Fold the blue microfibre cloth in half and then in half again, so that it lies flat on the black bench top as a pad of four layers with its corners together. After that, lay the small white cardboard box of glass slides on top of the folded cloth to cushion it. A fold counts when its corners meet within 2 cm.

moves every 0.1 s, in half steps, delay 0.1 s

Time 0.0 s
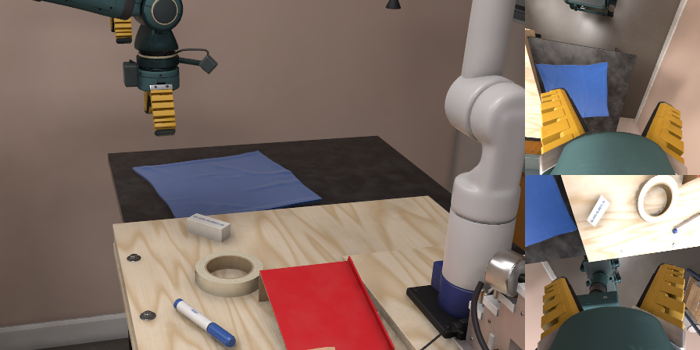C522 R461597553501600502526502404087e386532516 L424583663500600503476497597087e342530651

hold
L500502500
R500502502500498500500 L500504500500502500500
R502506504500494500500 L502506500500504500500
R502508508500490500497 L502510500500508500497
R505512512500488500500 L504516498500510500500
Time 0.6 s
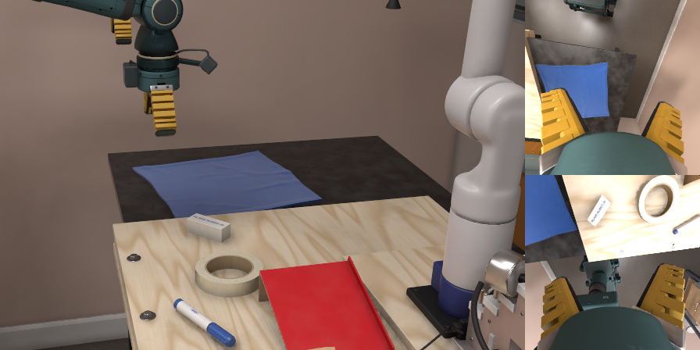C522 R461598553501600502529502404085e387532517 L424584663500600503478497598085e342530651

R503516514500484500500 L504522498500514500500
R503520518500480500500 L506526498500516500500
R503522520500476500495 L506530498500520500495
R505526524500472500500 L510534497500524500500
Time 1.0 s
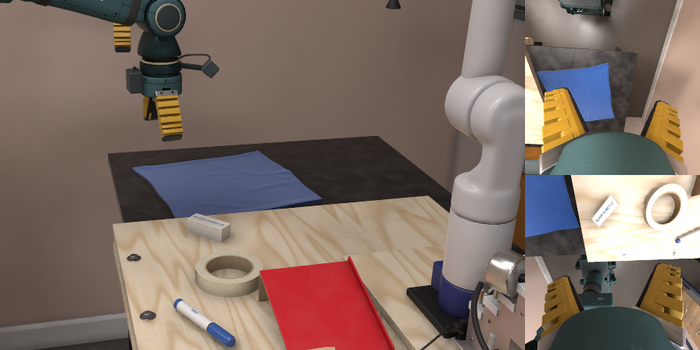C522 R462601557501600502541502409081e390533518 L425589662501600503489497599081e344531651

R506530526500468500496 L510538497500526500496
R506532528500466500500 L512540497500526500500
R506532528500466500496 L510540497500526500496
R506532528500466500500 L510540495500526500500
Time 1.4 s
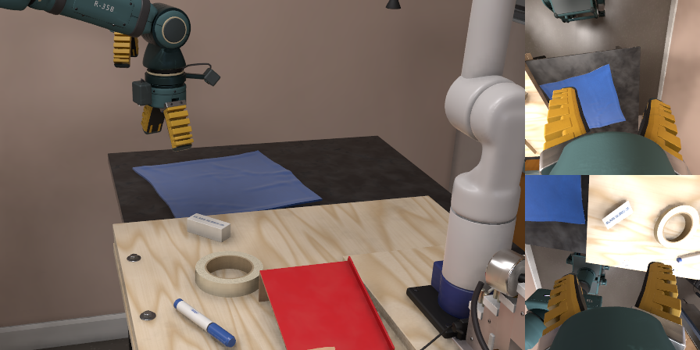C522 R464608562500600502562502421074e394536521 L427597662501600503508497600074e347532652

R508532528500466500496 L510542495500528500496
R508534528502466500500 L510542495500528500500
R506534528502466500496 L510542495500528498496
R506534528500466500500 L508542496500528498500
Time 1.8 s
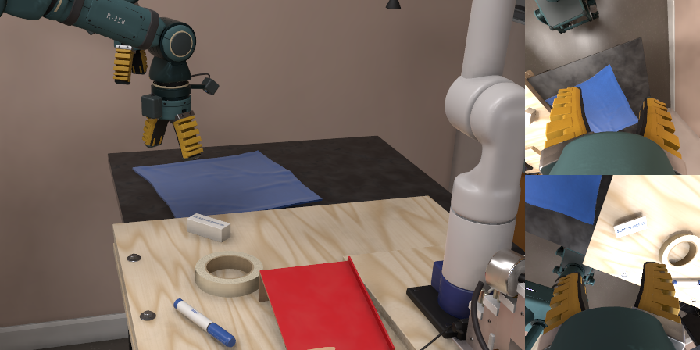C522 R465615569499600502580502440068e399539524 L429606662501600502529497596068e351534654

R508532526500468498496 L508542496500526500496
R508532526500466500500 L508542496500526500500
R506534528500464500496 L510542495500528500496
R508534530500466500500 L512542497500528500500
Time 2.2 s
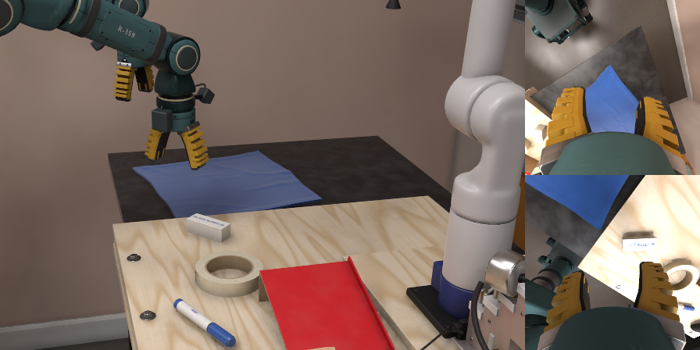C522 R467622575499600502593502462062e405543527 L431615661502600502548497588062e355536655

R506532530500468500496 L510542497500528500496
R506534530500466500500 L510542495500528500500
R504534530502466498495 L510542493500528500495
R504534530502466500500 L512542495500526500500
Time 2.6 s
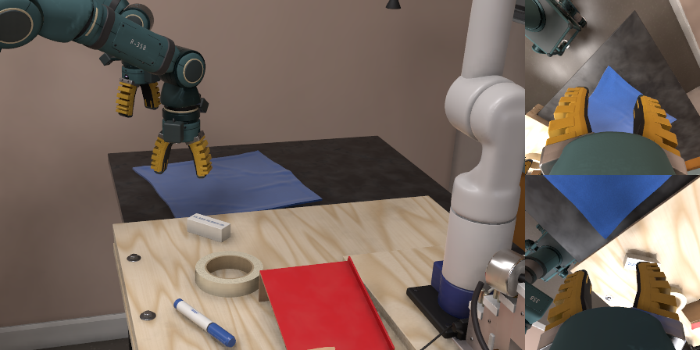C522 R468630581498600501599502487056e410547531 L434625660502600501565498576056e360540657

R506532530500466500496 L510540497500526498496
R508532530500466500500 L508540498500528498500
R508534530500466500496 L510540497500528500496
R507532524500470500500 L510538497500524500500
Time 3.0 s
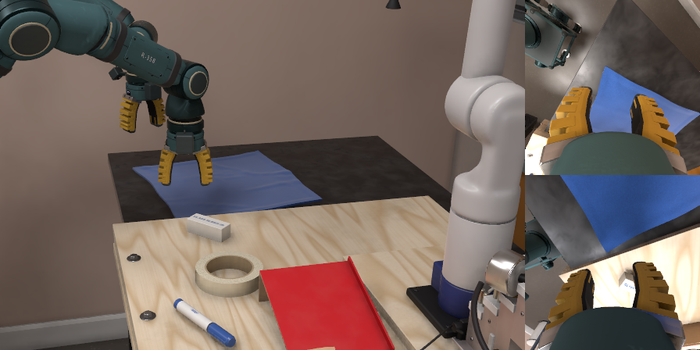C522 R469637588498600501599502513051e415553534 L436633660503600501579497561051e364543659

R505530522500472500497 L510536497500522500497
R505522520500476498500 L508530498500520500500
R503520518502478498500 L506524496500518500500
R501516514502482500500 L504520496500514500500
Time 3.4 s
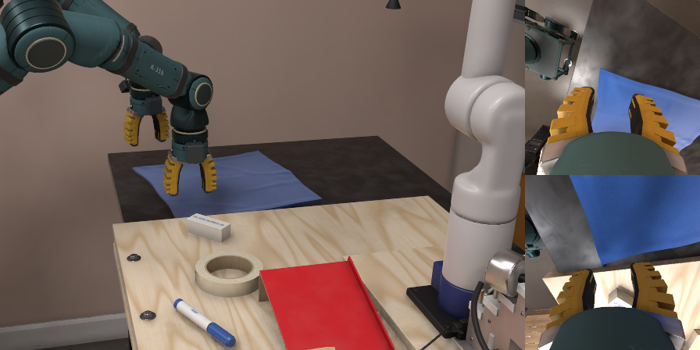C522 R471643593498600501595502532049e418557537 L438641659503600500588498547049e368547660

R500514508500486500500 L504516498500512500500
R500508508500490500500 L504512498500508498500
R500504506500494500503 L502508500500504498503
L500504500500502500500
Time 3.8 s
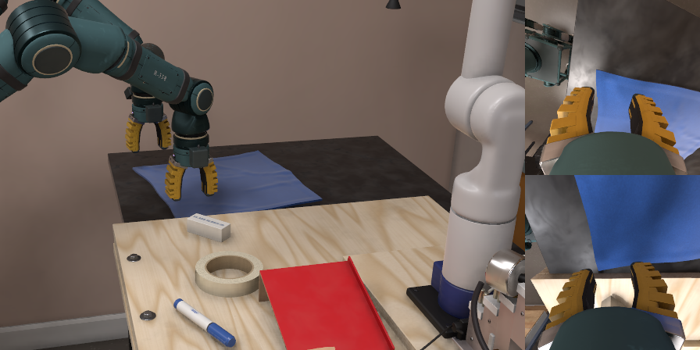C522 R471645595498600501591502541049e419559538 L439644659503600500591497540049e369548661

hold
hold
R500500500500500500503 L500500500500500500493
R500500500500500500493
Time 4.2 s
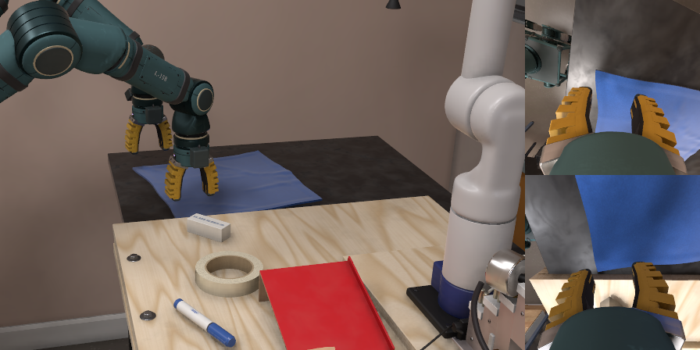C522 R471645595498600501591502542053e419559538 L439644659503600500592497540053e370549661

hold
hold
hold
R500502500
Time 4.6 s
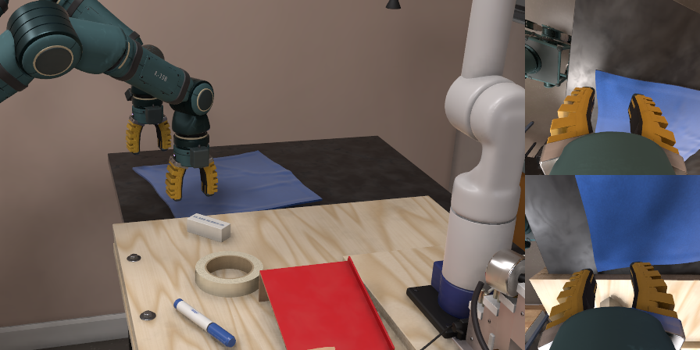C522 R471645595498600501591502542048e419559538 L439644659503600500592497540048e370549661

R500506500 L500504502
R500508502 L500510502
R502510502 L500512502
R502510502 L500512502
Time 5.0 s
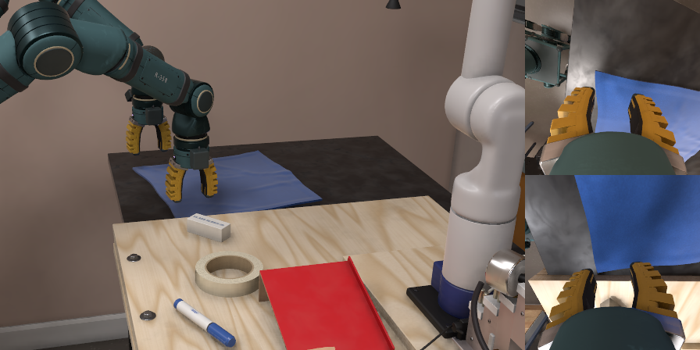C522 R471647595498600501591502542048e420560539 L439646659503600500592497540048e370549661

R502510500 L500512502
R502510502 L500512500
R502510502 L502512500
R500510502 L502512500
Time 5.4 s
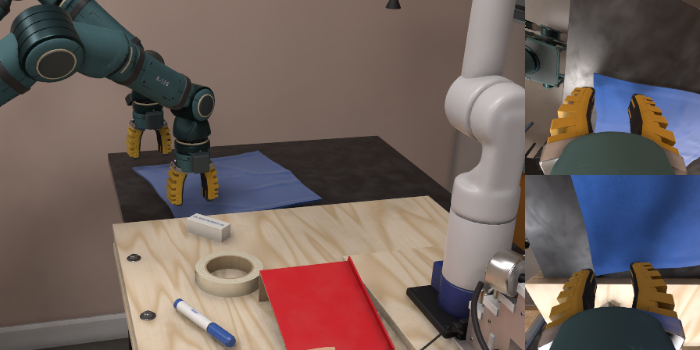C522 R471649595498600501591502542048e421561539 L439648659503600500592497540048e371550661

R500512502 L500512500
R500512502 L500512502
R502512502 L500510502
R502510502 L502510502
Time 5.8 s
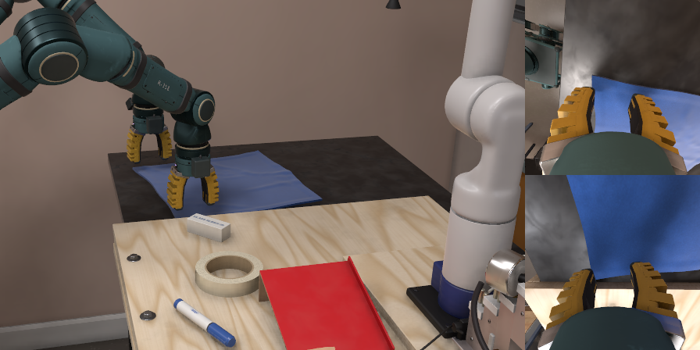C522 R472651596498600501591502542048e421563540 L439651660503600500592497540048e373551661

R502510502 L502512500
R502510502 L502514502
R500510502 L500512502
R500508500 L500508500
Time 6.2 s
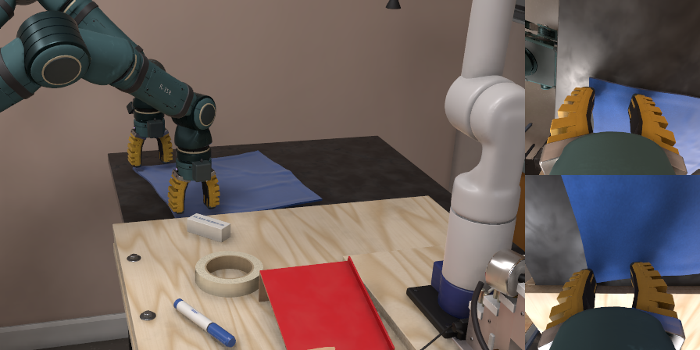C522 R472653596498600501591502542048e422564541 L440653660503600500592497540048e374553662

R500506500 L500506498
R500504500 L500504500
R500504500 L500506500
R498506500 L498506500
